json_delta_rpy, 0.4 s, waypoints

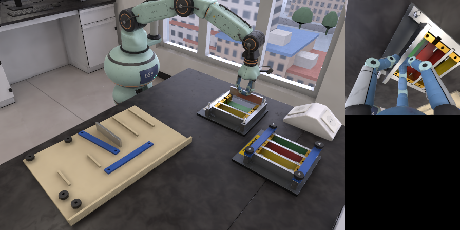R 680 68 93, 0 5 -100, 7 -100 -5, 4, tips 0 -15 146, 3 5 145, -7 5 143. Base. Camera 1139 -972 733, -54 61 -58, 75 66 0

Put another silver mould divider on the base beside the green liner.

{"arm": {"position": {"x": -0.5, "y": 0.0, "z": -3.8}, "grip": 0.10, "thumb": {"thumb_x": 0.0, "thumb_y": 21.6, "thumb_z": -12.6}, "index": {"index_x": -22.8, "index_y": -16.9, "index_z": -21.1}, "middle": {"middle_x": 20.8, "middle_y": -13.0, "middle_z": -16.8}}, "base": {"forward": 0.0, "left": -0.1, "turn_left": 0.0}}
